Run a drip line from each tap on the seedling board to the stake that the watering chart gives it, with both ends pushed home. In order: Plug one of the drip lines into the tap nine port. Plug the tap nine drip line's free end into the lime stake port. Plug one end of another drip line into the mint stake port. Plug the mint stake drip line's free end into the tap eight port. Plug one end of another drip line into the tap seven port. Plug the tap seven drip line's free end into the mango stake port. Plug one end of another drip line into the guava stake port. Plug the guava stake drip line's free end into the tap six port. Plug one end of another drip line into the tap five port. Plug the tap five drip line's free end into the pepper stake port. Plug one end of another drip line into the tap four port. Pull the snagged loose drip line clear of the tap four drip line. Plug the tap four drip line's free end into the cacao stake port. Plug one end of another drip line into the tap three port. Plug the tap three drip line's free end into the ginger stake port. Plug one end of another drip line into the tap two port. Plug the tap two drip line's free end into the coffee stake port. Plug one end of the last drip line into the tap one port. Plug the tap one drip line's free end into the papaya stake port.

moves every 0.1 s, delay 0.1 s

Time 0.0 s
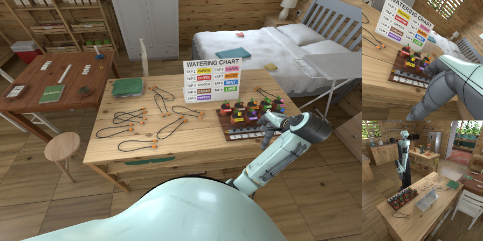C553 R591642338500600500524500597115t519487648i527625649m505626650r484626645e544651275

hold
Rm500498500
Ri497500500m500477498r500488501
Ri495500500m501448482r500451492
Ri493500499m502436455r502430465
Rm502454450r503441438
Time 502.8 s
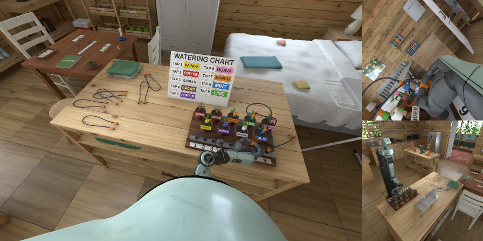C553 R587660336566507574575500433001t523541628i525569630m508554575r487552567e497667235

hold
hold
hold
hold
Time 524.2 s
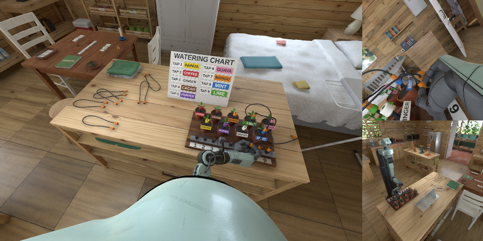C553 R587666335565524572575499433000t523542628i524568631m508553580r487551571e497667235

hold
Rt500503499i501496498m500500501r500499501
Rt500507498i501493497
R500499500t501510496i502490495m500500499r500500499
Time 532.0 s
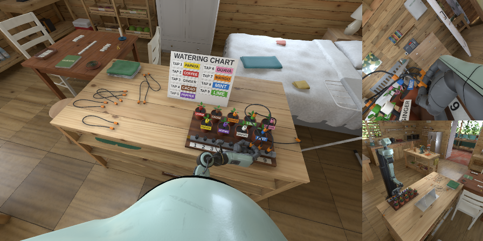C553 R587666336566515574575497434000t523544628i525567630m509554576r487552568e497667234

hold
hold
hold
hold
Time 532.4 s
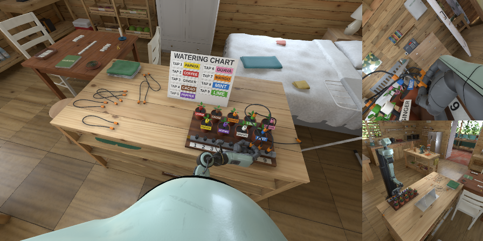C553 R587666336566515574575497434000t523544628i525567630m509554576r487552568e497667234

hold
hold
hold
hold
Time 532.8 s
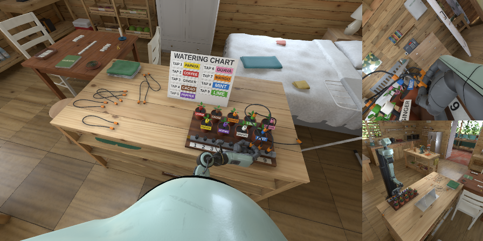C553 R587666336566515574575497434000t523544628i525567630m509554576r487552568e497667234

hold
hold
hold
hold
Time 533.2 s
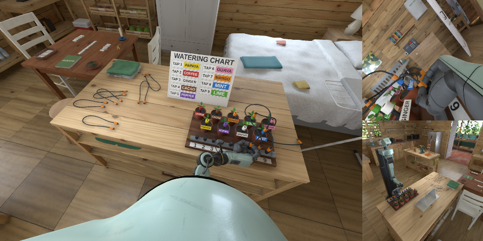C553 R587666336566515574575497434000t523544628i525567630m509554576r487552568e497667234

hold
hold
hold
hold
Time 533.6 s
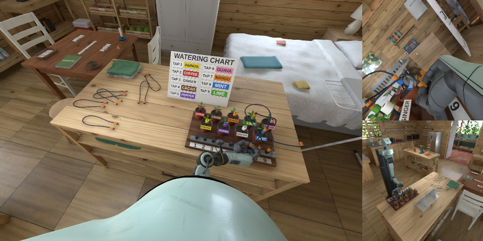C553 R587666336566515574575497434000t523544628i525567630m509554576r487552568e497667234

hold
hold
hold
hold
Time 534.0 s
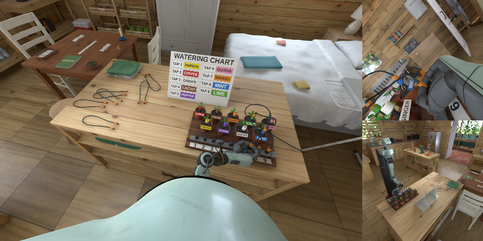C553 R587666336566515574575497434000t523544628i525567630m509554576r487552568e497667234

hold
hold
hold
hold
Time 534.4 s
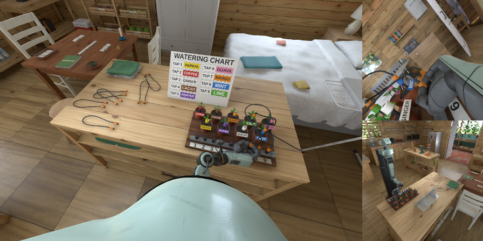C553 R587666336566515574575497434000t523544628i525567630m509554576r487552568e497667234

hold
hold
hold
hold
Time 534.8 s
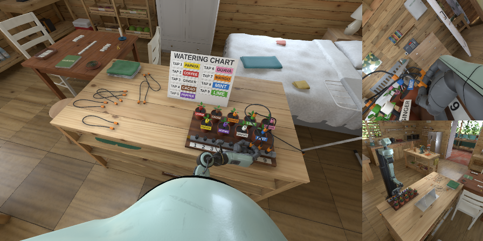C553 R587666336566515574575497434000t523544628i525567630m509554576r487552568e497667234

hold
hold
hold
hold
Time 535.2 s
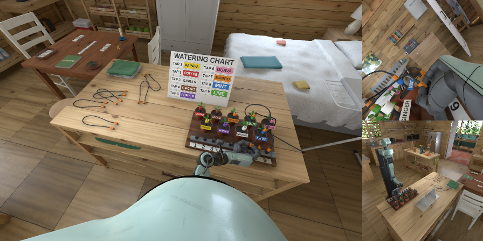C553 R587666336566515574575497434000t523544628i525567630m509554576r487552568e497667234

hold
Rt502518491i505479485
hold
hold
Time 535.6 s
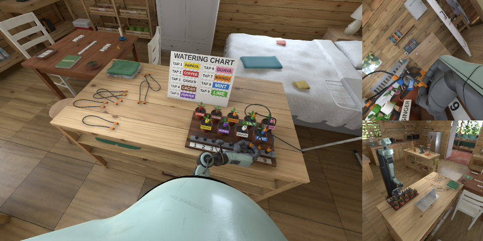C553 R587666336566515574575497434000t523544628i525567630m509554576r487552568e497667234

hold
hold
hold
hold
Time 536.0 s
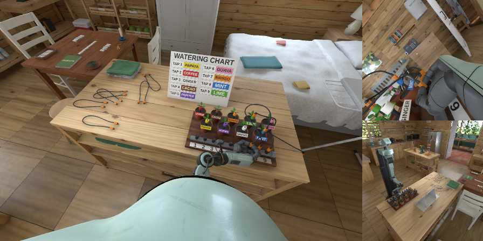C553 R587666336566515574575497434000t523544628i525567630m509554576r487552568e497667234

hold
hold
hold
hold
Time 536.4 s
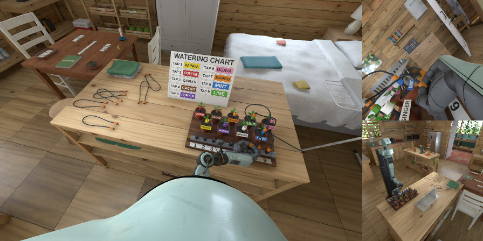C553 R587666336566515574575497434000t523544628i525567630m509554576r487552568e497667234

Rt501517492i504481486
R499501500t501516493
Rt501515493i504482487
R499501499t501514494
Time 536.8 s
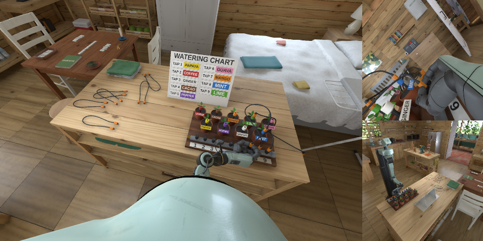C553 R587666336566515574575497434000t523544628i525567630m509554576r487552568e497667234

Ri503483488
R498502499
hold
R498503499t501513494
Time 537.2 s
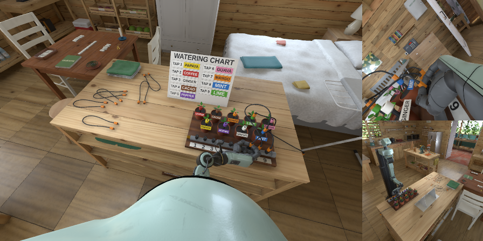C553 R586666336566515574575497434000t523544628i525567631m509554576r487552568e497667234

R498504498
R499504498
R499504499
R499505499
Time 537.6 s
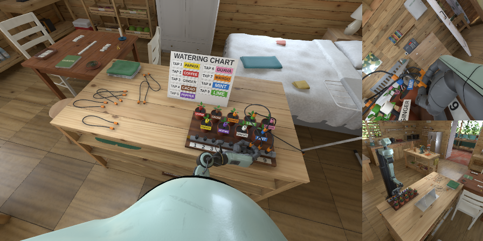C553 R586666336566515574575498434000t524544628i525567631m509554576r487552568e497667234

hold
R500500500
R499500500
hold
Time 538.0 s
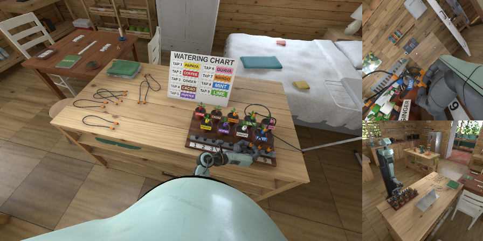C553 R587666336566516574575498434000t524544628i525567631m509554576r487552568e497667234

hold
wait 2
Rt501516493i504481486
R499500499t501518491i504480484
Ri504479484
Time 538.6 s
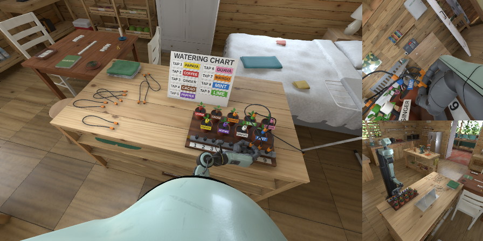C553 R586666336566515574575498434000t523544628i525567631m509554576r487552568e497667234

R499501499t502519491i505479484
R499502499
hold
R500503499
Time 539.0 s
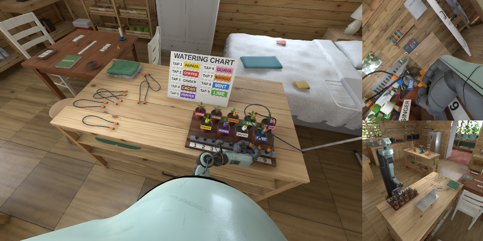C553 R587666336566515574575498434000t523544628i525567631m509554576r487552568e497667234

hold
R499504499
hold
R499505499
hold
R500506499
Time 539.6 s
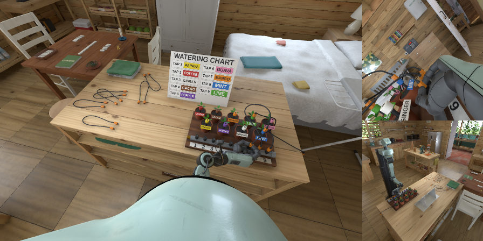C553 R587666336566515574575498434000t524544628i525567630m509554576r487552568e497667234

hold
R499506500
R499507500
hold
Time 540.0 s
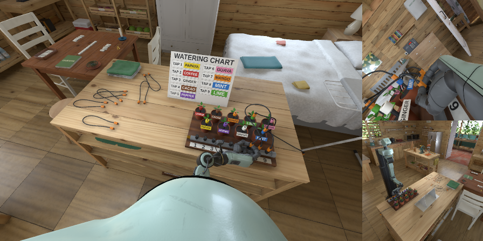C553 R587667336566515574575498434000t524544628i525567630m509554576r487552568e497667234

R500500501500500500500
hold
hold
hold
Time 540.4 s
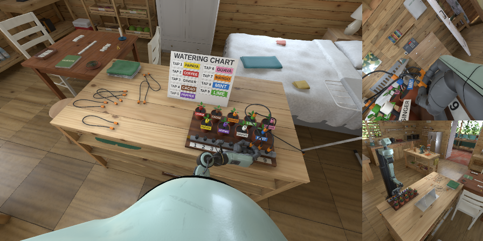C553 R587666336566515574575498434000t524544628i525567630m509554576r487552568e497667234

Rt501518492
hold
Rt501519491i505478483
R500501500500501499500t501520490i505477482
R500501500500502498500
R500501500501503498500i505477482
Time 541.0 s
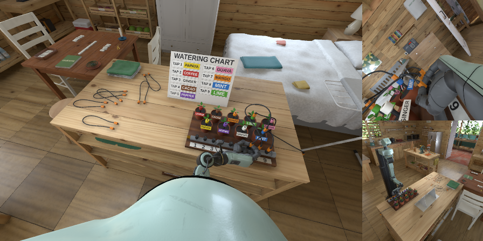C553 R587666336566515574575498433000t524544628i525567630m509554576r487552568e497667234

R501501500501503497500
R501501500500503496500
R500501500500504496500
R500501501501504497500
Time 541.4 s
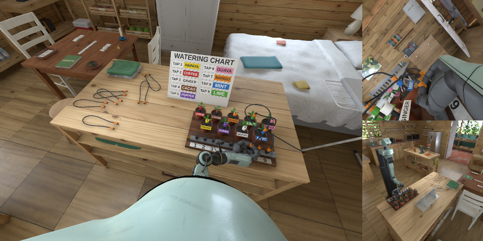C553 R587666336569512571572496430000t524544628i525567630m509554576r487552568e498667236

R500501501500503497500
hold
hold
hold
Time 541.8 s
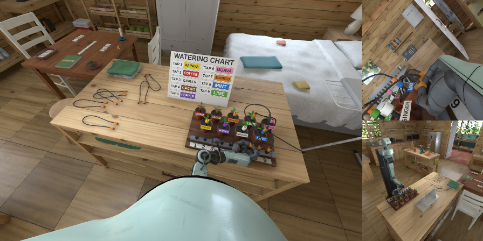C553 R587666336572510568569495428000t524544628i525567630m509554576r487552568e499667238

R501502500
R501504500
R500506500
R500507500
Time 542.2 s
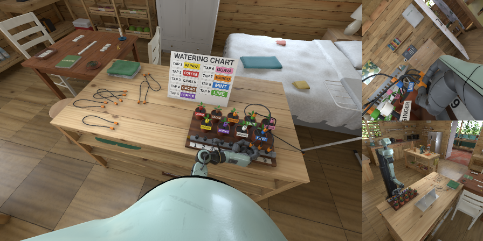C553 R587666336572509568569495428000t524544628i525567630m509554576r487552568e499667238

R501508500
hold
R500508501t501523486i504479485
hold
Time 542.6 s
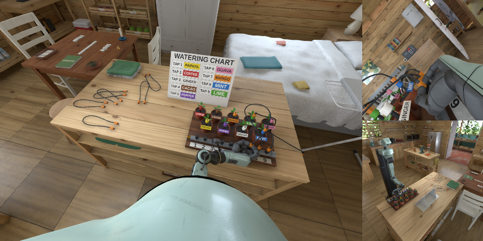C553 R587666336572510568569495428000t525544628i525567630m509554576r487552568e499667238

hold
hold
R501507500
R501508500
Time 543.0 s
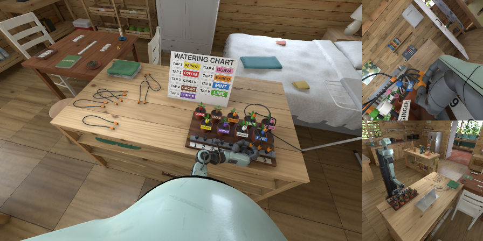C553 R587667336572510568569495428000t526545628i525567630m509554576r487552568e499667238

hold
hold
R501508501
hold
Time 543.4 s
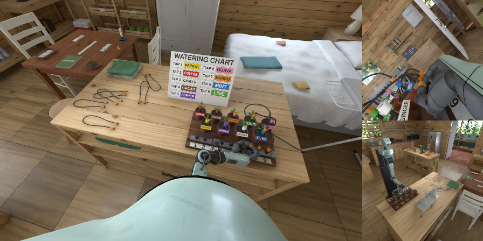C553 R587667336573510568569495428000t526545628i525567630m509554576r487552568e499667238

hold
hold
R500507501t499515492i502485491
R500506500t500504498i501496498
R501505500t500499500i499500500
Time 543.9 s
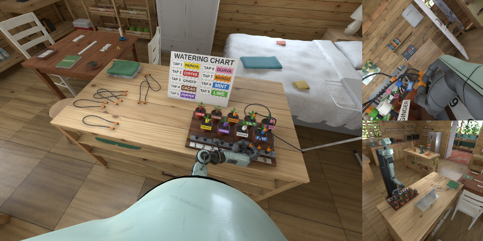C553 R587667336573510568569495428000t527545628i526568631m509554576r487552568e499667238

R501504501i499500500
R501502501t498499500
Ri500500499
Rt497496500i500503499
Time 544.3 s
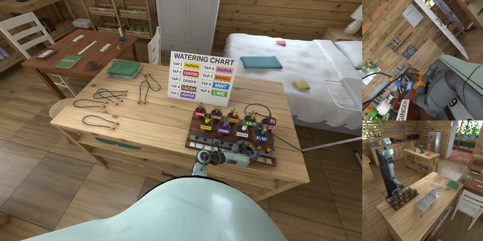C553 R587667336572510568569495428000t528543628i525569631m509554576r487552568e499667238

Rt495492501i499508499m500499505r500498504
Rt493491501i498509499m500499507r500499506
Rt492491501i499504500m500500507r500499506
Rt491493500m499500507r500499507
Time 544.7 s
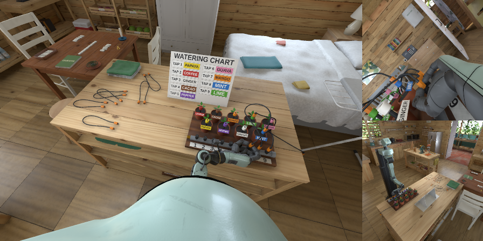C553 R587667336572510568569495428010t527536628i524577630m509553581r487550572e498667238

Rt491495501i500499501m499500506
Rt491498499m500499505r500499504
Rr500499502
Rt492502498
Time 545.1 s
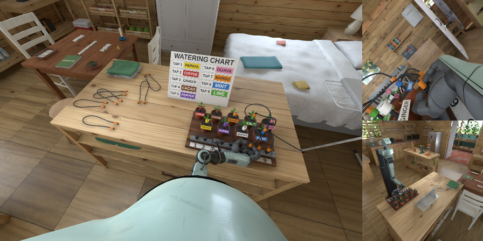C553 R587667336572510568569496428016t523529629i524577631m508552589r487549578e499667238

Rt493503499r500500501
Rt494505499
Rt494505498
Rt494505498
Rt494505498
R501504499498501499500
